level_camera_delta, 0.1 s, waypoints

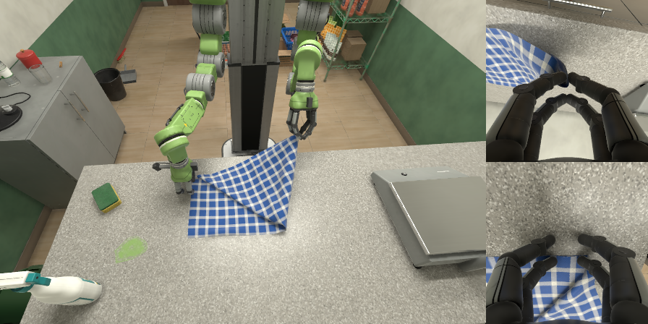R -205 724 410, -3 100 0, -6 0 100, 30, tips 18 -23 146, 18 23 146, -18 23 147, -18 -23 147. L 209 590 545, 2 87 -49, 98 8 18, 0, tips 18 7 147, 18 -8 147, -18 -5 148, -18 5 148. Camera 741, 0 81 58, 100 0 0

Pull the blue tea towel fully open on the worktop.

R499502500500501500499t500500499i500500500m500500500r500499500 L574512544495492502500t500485493i500518491m500521489r500479489
